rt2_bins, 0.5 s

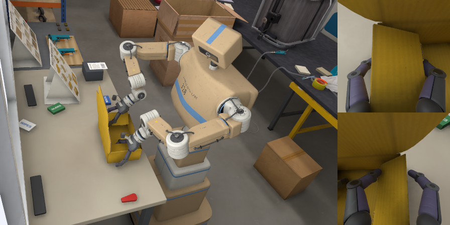R 465 -165 850, 74 6 -67, -8 -98 -18, 61, tips 0 -36 145, 0 41 146. L 470 60 817, 61 -6 -79, -10 -100 0, 88, tips 0 56 146, 0 -49 147. Base. Camera 861 962 1942, -44 -64 -62, -89 41 21

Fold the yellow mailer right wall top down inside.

0 129 126 112 123 124 128 186 128 137 128 128 119 127 128 128 128 128 128 128 122 128 125 128 128 131 128 128 128 128
